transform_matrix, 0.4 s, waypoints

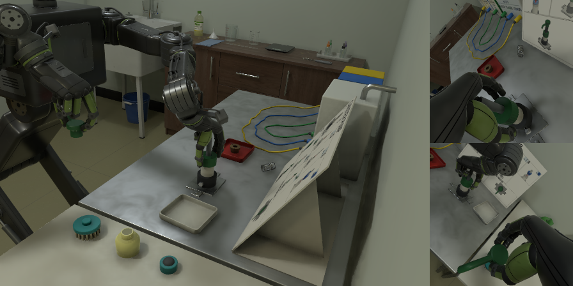R 341 -232 224, -1 0 -100, 97 26 -1, 30, tips 15 23 124, 24 67 125, 6 69 125, -10 43 56, -22 42 51. L 545 12 88, 0 0 -100, -14 -99 0, 57, tips 15 -11 124, 24 -83 125, 6 -83 125, -10 -40 66, -22 -39 60. Base. Camera 910 -747 563, -37 81 -46, 89 45 7
right matrix: -0.259 0.966 -0.007 0.341 0.966 0.259 0.002 -0.232 0.004 -0.006 -1.000 0.224; gripper: 0.030; thumb: 0.015 0.023 0.124; index: 0.024 0.067 0.125; middle: 0.006 0.069 0.125; ring: -0.010 0.043 0.056; little: -0.022 0.042 0.051
left matrix: 0.990 -0.138 0.004 0.545 -0.138 -0.990 0.001 0.012 0.004 -0.002 -1.000 0.088; gripper: 0.057; thumb: 0.015 -0.011 0.124; index: 0.024 -0.083 0.125; middle: 0.006 -0.083 0.125; ring: -0.010 -0.040 0.066; little: -0.022 -0.039 0.060
base: 0.000 0.000 0.000

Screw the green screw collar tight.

right matrix: -0.259 0.966 -0.008 0.341 0.966 0.259 0.002 -0.232 0.004 -0.007 -1.000 0.224; gripper: 0.016; thumb: 0.017 0.041 0.120; index: 0.022 0.058 0.123; middle: 0.007 0.061 0.123
left matrix: 0.990 -0.142 0.003 0.545 -0.142 -0.990 0.001 0.012 0.003 -0.002 -1.000 0.088; gripper: 0.054; thumb: 0.015 -0.014 0.124; index: 0.024 -0.080 0.125; middle: 0.006 -0.080 0.125; ring: -0.010 -0.041 0.066; little: -0.021 -0.039 0.060
